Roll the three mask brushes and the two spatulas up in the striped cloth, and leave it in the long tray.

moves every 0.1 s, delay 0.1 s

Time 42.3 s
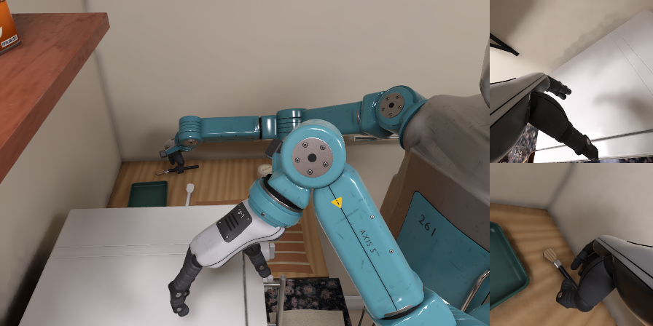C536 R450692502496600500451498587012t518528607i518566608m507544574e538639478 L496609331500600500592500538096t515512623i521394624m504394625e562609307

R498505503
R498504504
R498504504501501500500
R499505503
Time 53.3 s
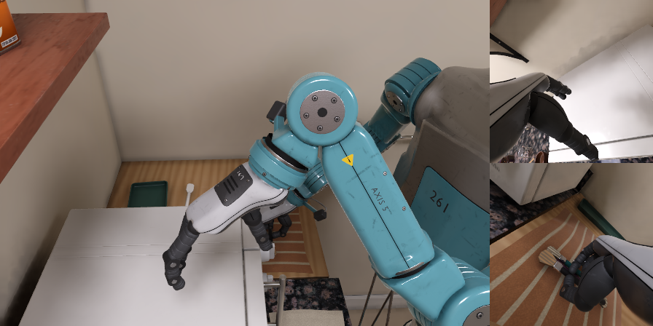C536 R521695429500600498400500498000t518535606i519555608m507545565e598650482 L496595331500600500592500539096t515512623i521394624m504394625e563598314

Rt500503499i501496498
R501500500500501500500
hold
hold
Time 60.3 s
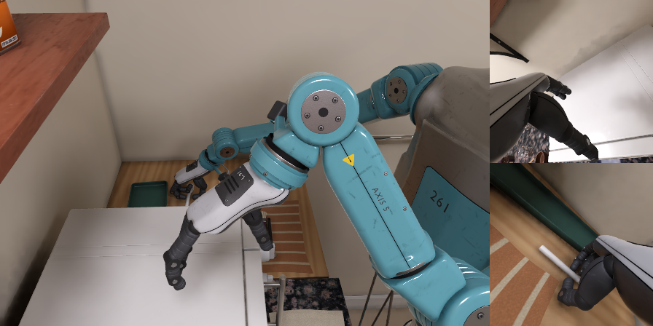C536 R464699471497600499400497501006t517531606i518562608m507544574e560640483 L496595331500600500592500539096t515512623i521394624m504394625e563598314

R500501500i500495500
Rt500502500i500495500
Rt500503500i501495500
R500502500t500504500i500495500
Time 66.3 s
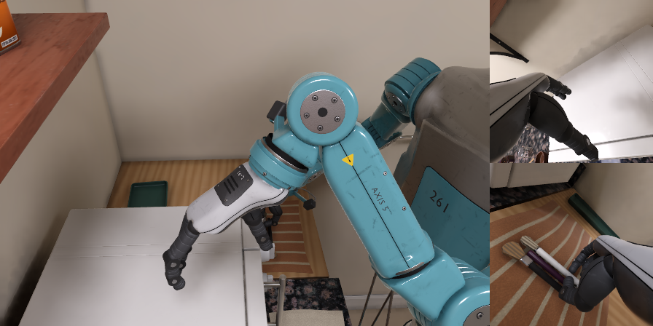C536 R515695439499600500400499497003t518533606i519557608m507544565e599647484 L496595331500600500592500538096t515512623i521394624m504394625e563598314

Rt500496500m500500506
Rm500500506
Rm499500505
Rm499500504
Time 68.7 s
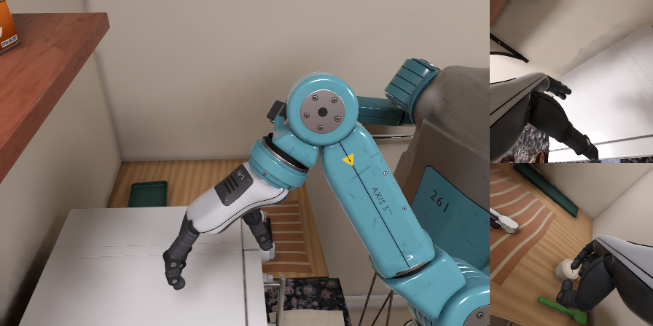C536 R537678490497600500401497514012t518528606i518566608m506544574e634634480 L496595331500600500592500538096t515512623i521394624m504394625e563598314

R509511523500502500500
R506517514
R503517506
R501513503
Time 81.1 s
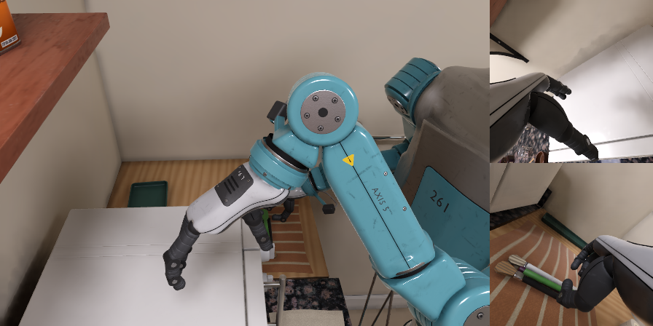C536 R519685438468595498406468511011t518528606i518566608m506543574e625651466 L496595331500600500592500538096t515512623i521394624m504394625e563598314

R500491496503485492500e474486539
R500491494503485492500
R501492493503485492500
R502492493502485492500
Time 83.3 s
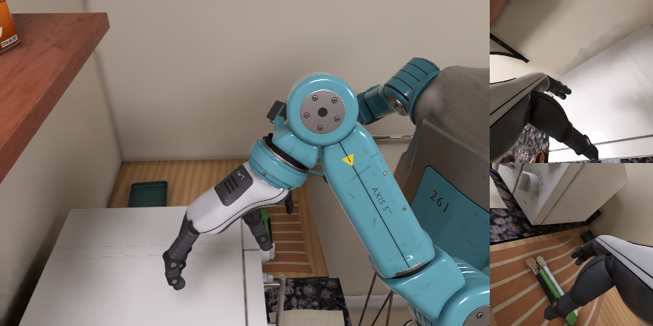C536 R521677433495600498409495460096t516490623i521604625m504599625e595634497 L496595331500600500592500538096t515512623i521394624m504394625e563598314

hold
Rm500501500 B500500498
B500500487
B500500470
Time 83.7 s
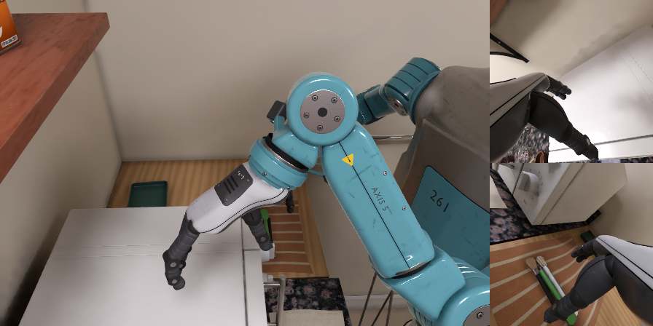C536 R521677433495600498408495460096t516488623i521605624m504606626e595634497 L496595331500600500592500538096t515512623i521394624m504394625e563598314

B500500453
B500500442
B500500438
B500500442
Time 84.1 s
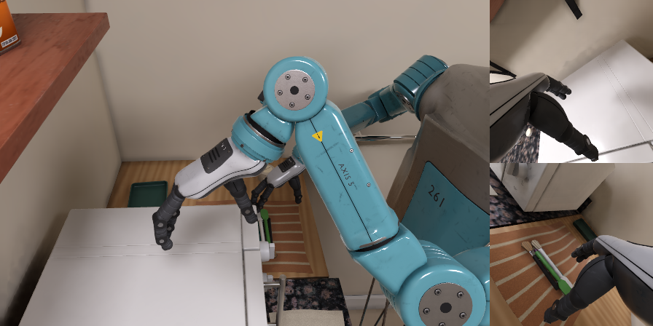C536 R528677446495600499404495472096t516488623i521605624m504606626e610634500 L490595348500600500597500526096t515512623i521394624m504394625e555598323

B500500452
B500500467
B500500485
hold
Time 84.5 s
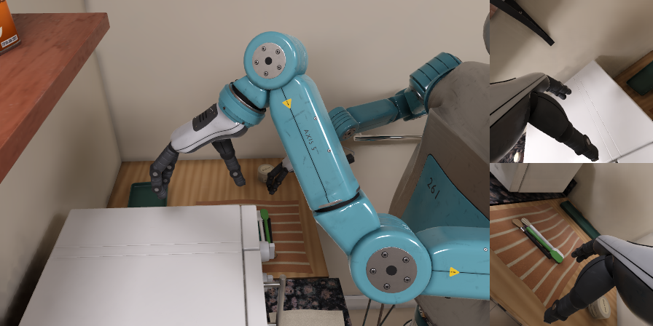C536 R538677459494600499401494487096t516488623i521605624m504606626e627634501 L487595368500600499599500512096t515512623i521394624m504394625e547598334

hold
hold
hold
hold
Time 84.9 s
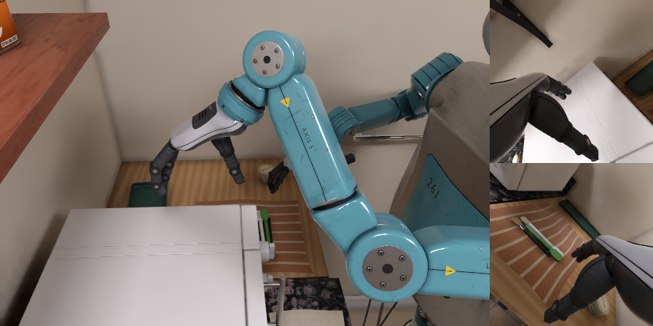C536 R538677459495600500401495487096t516488623i521605624m504606626e628634500 L486595368500600500599500511096t515512623i521394624m504394625e546598334

hold
hold
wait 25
Rt499510501i500492501m500496499 L505501503t500497501i500503501m500504500e498496489
R500501500t499515501i500487501m500491499 L511503507500501500500t500491501i500509501m500509500e497494481
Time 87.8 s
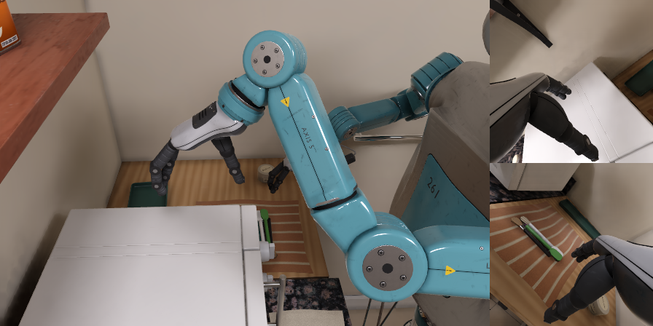C536 R538677459495600500401495487096t516488623i521605624m504606626e628634501 L487595369500600500599500511096t515512623i521394624m504394625e546598334

R500502500t500516501i500486501m500488500 L518505511500502500500t500488501i500511501m500512500e498492478
R500502500t500514500i500488500m500487500 L523507515500502500500t500489500i500512500m500512500e499492480
R500503500t500514500i500488500m500487500 L530510519500503500500t500489500i500511500m500512500e499492482
R500505501t500514500i500489500m500488500 L535512521501504499500t500488500i500511500m500512500e499492486
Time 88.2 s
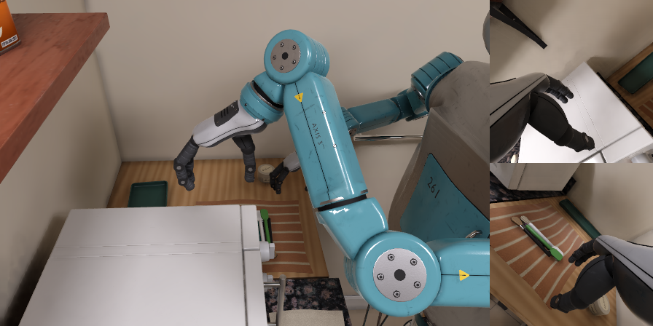C536 R538678459494600500401494487067t515507624i521588626m505592625e628634500 L495598374499600499600501509076t515499624i521408626m504408625e545595326

R500504500500499499500t500513500i500488500m500488500 L538512523501504499500t500486500i500511500m500512500e500490491
R500504500t500511500i500488500m500488500 L540511525500503499500t500488500i500511500m500512500e500488497
R499504500t500508500i500489500m500488500 L541511526500503499500t500489500i500512500m500512500e500488502
R499504501t500501500i500494500m500489500 L540511526500504499500t500491500i500512500m500511500e500485504
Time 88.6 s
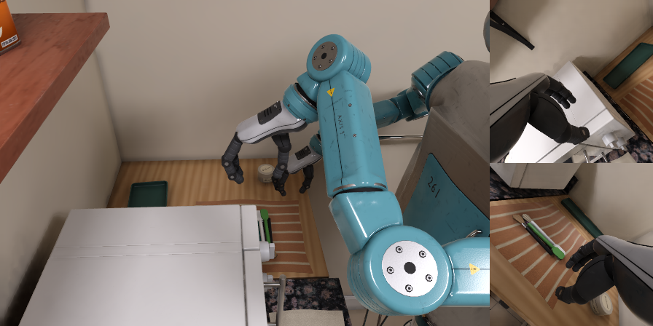C536 R538680459495600500401495486037t515523624i521573626m505576625e627634500 L511603384499600499600501503046t515484624i521422626m504423625e545591322

R499504500500499500500t500502500i500497500m500495500 L538510525501504499500t500492500i500506500m500505500e500481505
R500505499t500499500i500498500m500501500 L538511524501504499500t500497500i500504500m500504500e501477507
R500504500t500504499i500496499m500501500 L534516524500504500500t500497500e502478510
R500503500t500501500i500499500m500498500 L529523523500503500500t500496499i500505499m500503499e503478511
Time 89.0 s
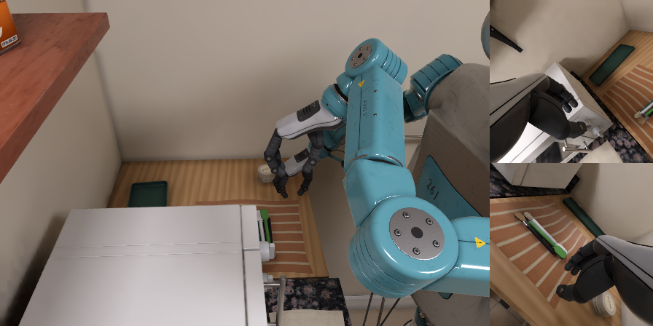C536 R538682459495600500401495485030t515524624i521567626m505570625e627635500 L528608394499600500600501498030t515476625i521431626m504431625e545584324

R500504500t500501500i500499500m500499500 L520535519500503500500t500498500i500501500m500501500e503483508
R499503500t500504499i500497499m500498499 L512542514e503485507
R499503500500499499500t500500501i500500499m499500500 L505546510501502500500e501497507
R499503500i500502500m499499500 L503545509501502500500i500499500e499510509
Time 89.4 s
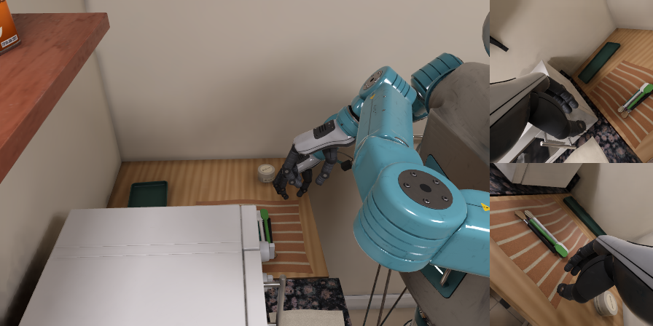C536 R538683459496600500401496485024t515527624i521564625m505568625e627635500 L535624402498600499600501494026t515474624i521433626m504433625e547576328

R500504499t500498501m500499501 L504546508500502500500e497529509
R500504500 L504546507500502501500e496547507
R499503500 L504545508501502501500e499557505
R500504500499499500500 L503547508501502501500e504562504
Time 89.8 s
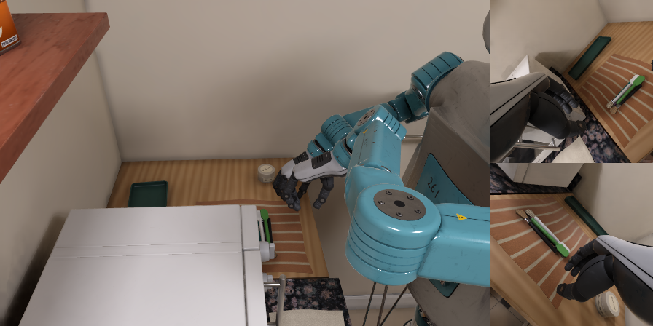C536 R538685459496600500401496484027t515526625i521567625m504568626e627635500 L537643405498600499600502491027t515474625i521433626m504433625e546586332

R499502500 L503544508e509558504
R500504500 L504545506500502501500e513557503
R500504500 L502545504e517555500
R500503499 L499544502e521551498
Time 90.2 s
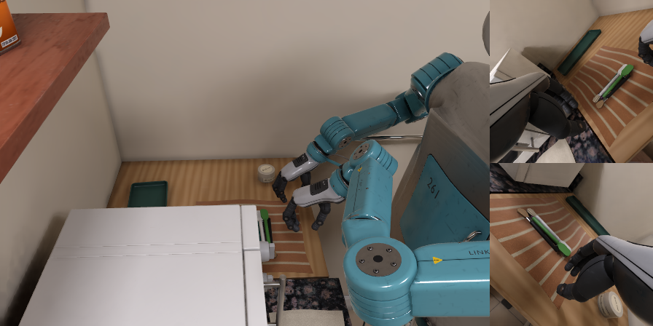C536 R538686459496600499401496484027t515526625i521567625m504568626e627635500 L538662408497600500599503489027t515474625i521432626m504433625e549612333

R500503499500499499500 L499541501e522544497
R500503499 L499537500e521538497
R499502500 L500531500e519530498
R499502500 L500525499e516524498
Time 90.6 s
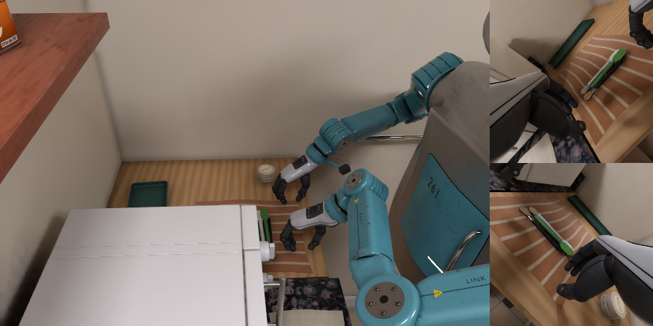C536 R538687459497600499402497483027t515526625i521567625m504568626e626635500 L538679408497600500599503489027t515474625i521432626m504433625e558631333

L501520500e513517499
L501516500e510513500
L501508500
L500503500
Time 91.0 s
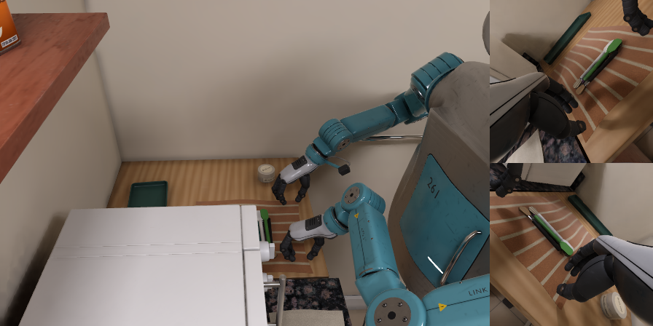C536 R537688459497600499402497483027t515526625i521567625m504568626e626636500 L538687408497600500599503489027t515474625i521432626m504433625e564639332

hold
hold
R500502500 L500501500
R499504500 L500503500e506506500
R499506500 L500506500e509510500
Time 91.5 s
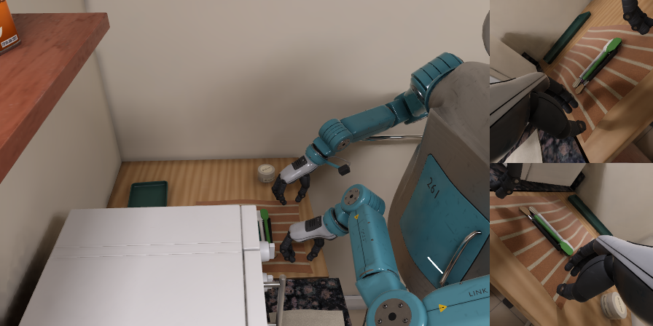C536 R537688459497600499402497483027t515526625i521567625m504568626e626636500 L538687408497600500599503489027t515474625i521432626m504433625e564639332

R500507500501500500500 L500507500e509509500
R501508500 L500508500e508508500
R500508500 L500508500500499501500e508508500
R500507500 L500507499e508508500
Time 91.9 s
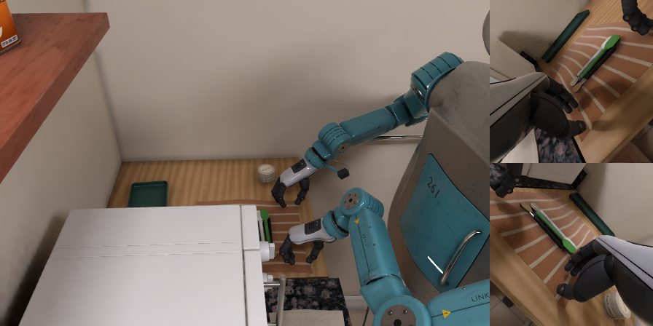C536 R537691459497600499402497483027t515526625i521567625m504568626e626637499 L538690409497600500599503488027t515474625i521432626m504433625e568643332

R500505501 L500505500e507506500
Le504504499
hold
hold
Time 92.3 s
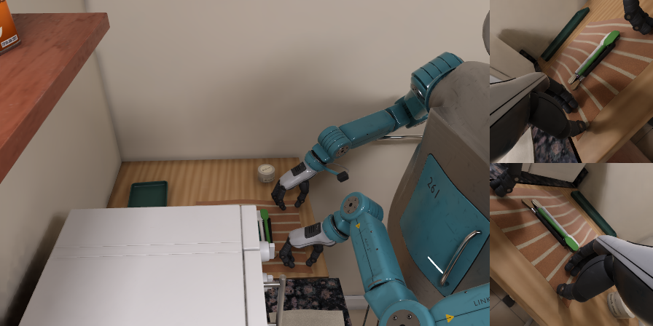C536 R537693459497600499402497483027t515526625i521567625m504568626e626638498 L538693408496600500599504489027t515474625i521432626m504433625e570646332

hold
R500501500 L500501500
R500502500 L500502500
R500503500 L500503500
R500503500 L500504500
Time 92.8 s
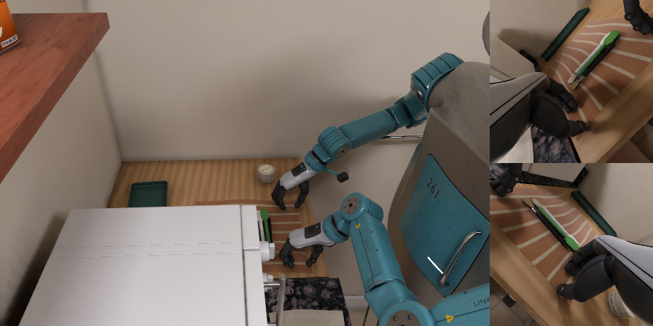C536 R537694459497600499402497483027t515526625i521567625m504568626e626638498 L538693408496600500599504489027t515474625i521432626m504433625e570646332

R500504500 L500504500
hold
Rt501501500
hold
hold
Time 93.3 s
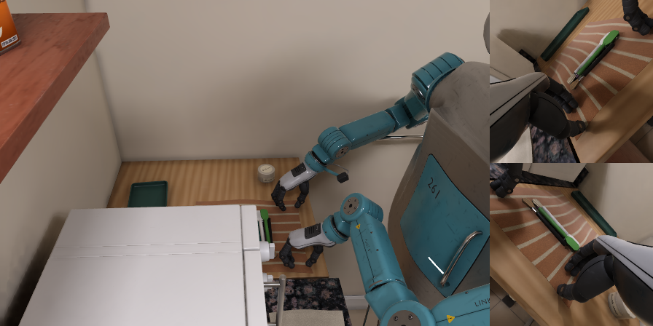C536 R537694459497600499402497483027t515526624i521567625m504568626e626638498 L538693409496600500599504489026t515474624i521432626m504433625e571646332

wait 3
R500503501500500499500 L499503499500500499500t501501500
R500503500500500498500 L499504499500500498500
R499503500500500497500 L499503499500500497500t501501500
R500504500500500496500t501501499 L499503500500500497500
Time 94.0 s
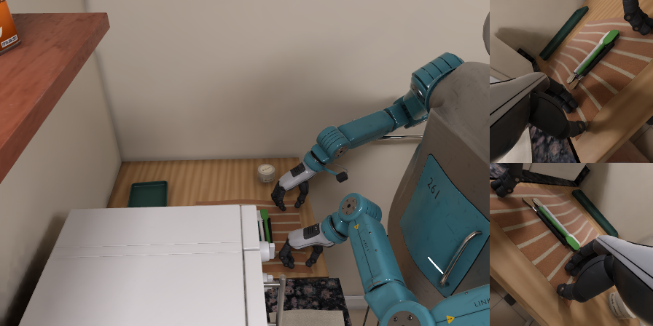C536 R537694459499600500402499482027t515526625i521567625m504568626e625638498 L538693408498600501599502489026t515474624i521432626m504433625e570646332

R500504500500500497500 L499503500500500498500
Lm500499500
L501504499t501500500
Rt500499501i500501501
R501504501t499499501 Li500499500
Rt500501500i500499500m500499500
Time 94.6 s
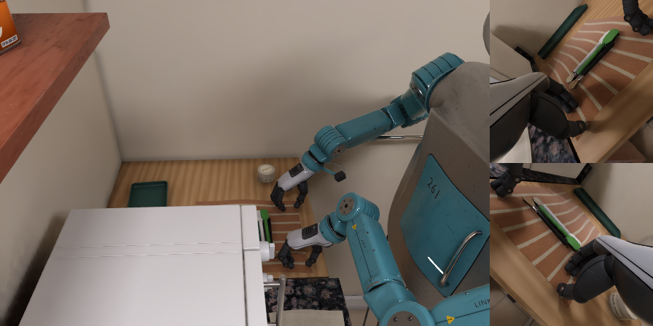C536 R537694459501600500402501482025t516526624i521566625m504567625e623638499 L538693408500600501599500489026t516474624i521433625m504433625e570646332

Rt500505499i500497500m500497500 L500504500
Rt500504499i500498499 Lm500499501
Rt500502500i500499500m500499500 Lt500500501
hold
Rt500499500 Li500499501m499498501
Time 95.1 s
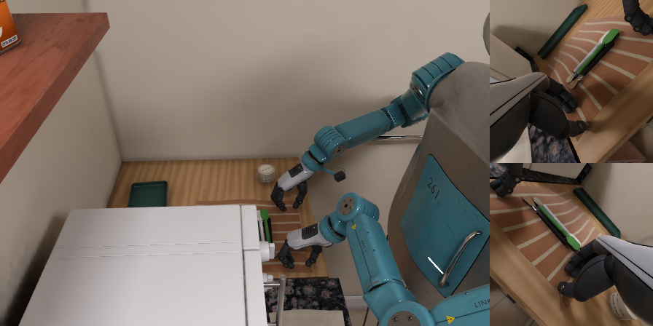C536 R537694459501600500402501482020t516530624i521565625m504564625e623638499 L538693409500600501599500489026t515474625i521433625m504433625e570646332

hold
Rt500502500i500498500m500499500 Lt500494499i500505500m500504500
R502505500t500507499i500495499m500497500 Li500506500m500505500
Lt500493500i500506500m500505500
R502504501t500507499i500495499m500497500 L501504499t500496500i500506500m500505500
R502504501t500505499i500496500m500498500 L502504499t500496500i500506500m500505500
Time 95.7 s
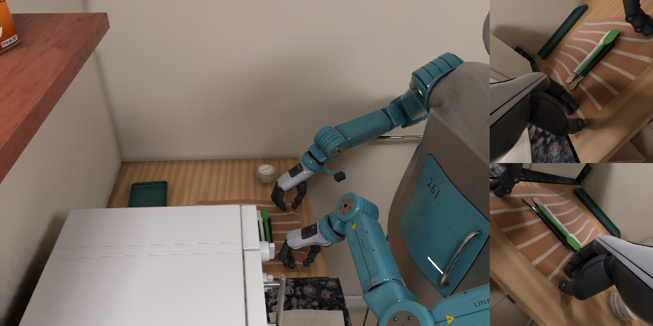C536 R537694459501600499402501482012t516534623i521561624m504562624e623638499 L537693409500600501599500489016t515469624i521437626m504437625e570646332

Ri500497500m500498500 Lt500495500i500507500m500505500
Rt500503499i500497499m500498500 Li500507500m500505500
R502505501i500497499m500498500 Lt500495500i500507499m500505500
Lt500495500i500508499m500505500
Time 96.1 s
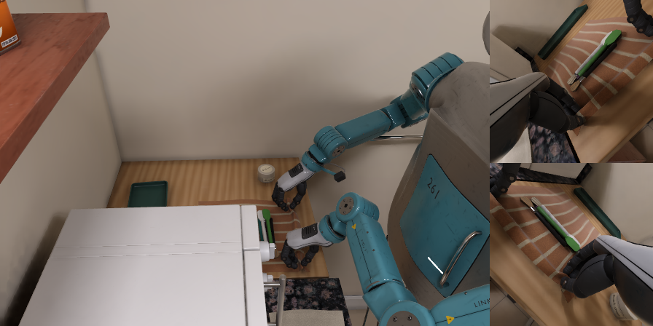C536 R537694459502600499402501482005t516539622i521558624m504559624e623638499 L537693409500600501599500489005t515464625i521444626m504443625e570646332

Rt500501500i500498500 Lt500495500i500507499m500505500
Rt500501500 Lt500494500i500506499m500505500
Rm500500501 L501505499499500499500i500506498m500505500
Rt500502500i500498500m500499500 L501505499t500495498m500501499
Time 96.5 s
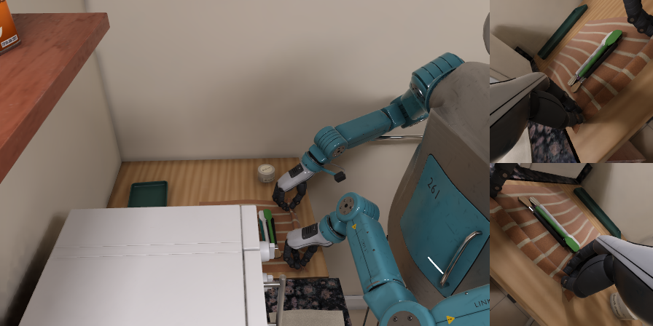C536 R537694459501600500402501482001t516540622i521556624m505557624e623638499 L538693409500600501599500489000t515461625i522448626m504449626e570646332

L500504499t500491497i499509497m501502499
Lt501487495i498512496m501503498
R502505501i500498500m500499501
Rt500502499m500499500
hold
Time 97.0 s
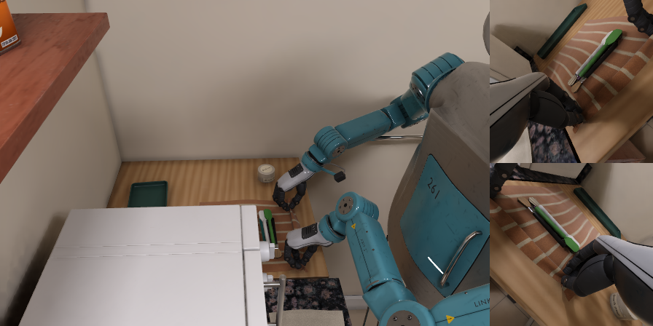C536 R537694459501600499402501482000t516541622i521555624m505555624e623638499 L538693409501600501599499489000t516460625i522449626m505450625e570646333

Rt500503499i500497499m500499500
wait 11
Rt501510497i499493498m500497499 Lt501479492i497515493m500506497
R502504501t502517493i499488495m500495498 Lt503471487i497520490m500508495
Rt502518492m500495498 Li498521490
R502504501t502518492i499487494m500495498 Lt504471487i501522490
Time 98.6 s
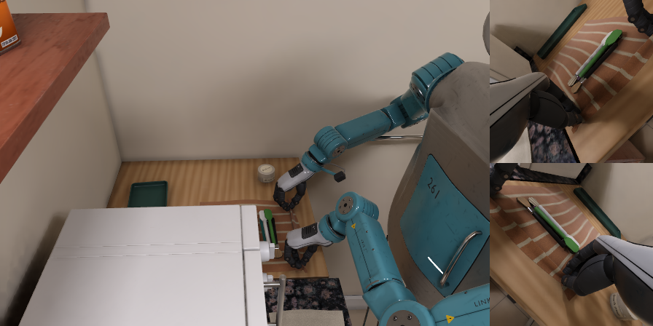C536 R537694459501600499402501482000t516543622i521554624m505553623e623638499 L538693409501600501599499489000t514460625i518448626m504451625e570646333

Lt503471487
Ri498486494 Lm501506497
R502503501t502518492
R501503501
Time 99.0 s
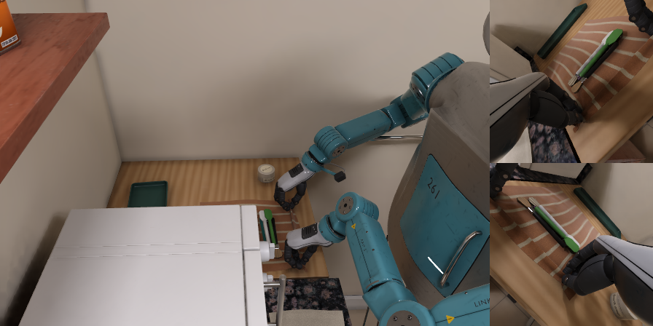C536 R537694459502600499402501482000t515543622i520555624m504551623e623638499 L538693409501600501599499489000t516459625i522449626m504453624e570646332

Rm500496498
L501503499
Ri501485494
hold
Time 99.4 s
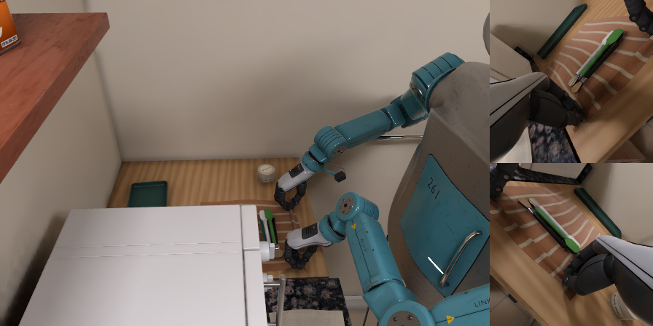C536 R537694459502600499402502482000t515543622i519555624m504551623e623638499 L538693409501600501599499489000t516459625i522448626m504453624e570646332

hold
Rt502519491m501496498
hold
R501502501 L500501500
R501500501 L500499500
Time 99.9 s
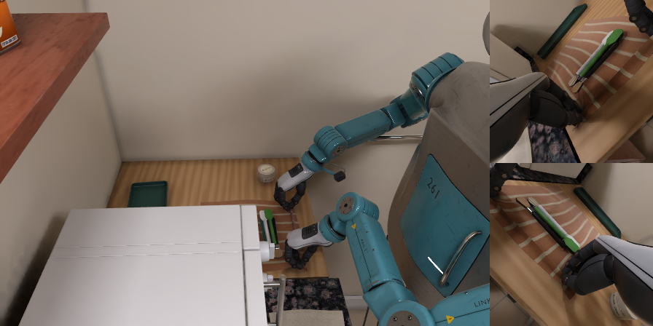C536 R537694459502600499402502482000t516543622i523553624m505551623e623638499 L538693409501600501599499489000t516459625i522449626m504453624e570646332

R500496501 L499496500
R499492501 L498493500
R499490501 L499492499
R499490501 L500492498
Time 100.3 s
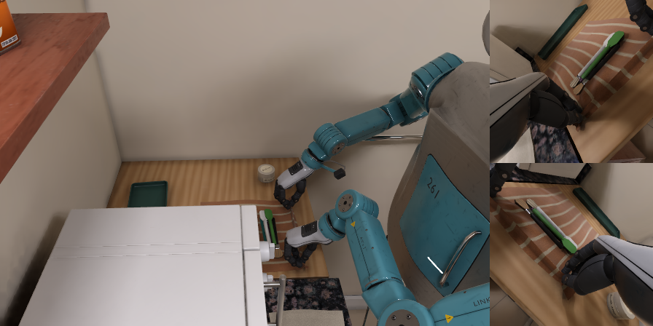C536 R537692459502600500402502482000t516543622i523553624m505551623e623637500 L537691409501600500599499489000t516459625i522449626m504453624e570645333

R499492501 L500493498
R499495501 L499495499
hold
R500499501
